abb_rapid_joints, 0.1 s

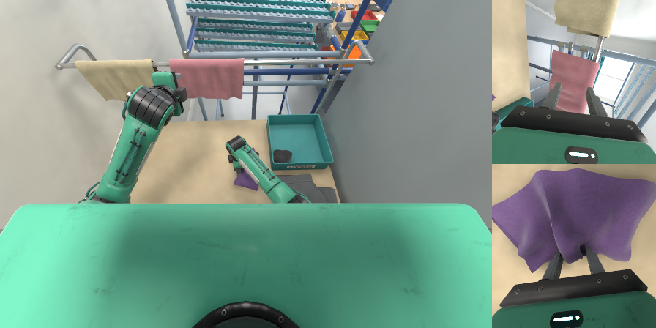R joints 21 -9 -37 66 6 -89 122, 528 42 19, 0 0 -100, -100 -9 0, 46. L joints 26 29 -25 134 3 -87 -52, 594 218 474, 91 1 -41, 41 0 91, 50. Torso joints 859. Base. Head 0 62. Camera 119 2 830, 47 0 -88, 0 -100 0
T_ROB_R: MoveAbsJ [21.4,-8.6,-36.7,66.4,5.9,-88.6,121.8], vmax, fine, tool0;
T_ROB_R: g_MoveTo 46.0;
T_ROB_L: MoveAbsJ [26.5,29.1,-25.5,134.3,3.1,-87.3,-52.2], vmax, fine, tool0;
T_ROB_L: g_MoveTo 50.2;
Set_torso [858.5];
Set_base [0.0,0.0,0.0];
Set_head [0.0,62.0];

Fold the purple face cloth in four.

T_ROB_R: MoveAbsJ [21.2,-8.6,-36.7,67.7,5.8,-89.8,121.8], vmax, fine, tool0;
T_ROB_R: g_MoveTo 50.9;
Set_head [-0.1,62.0];
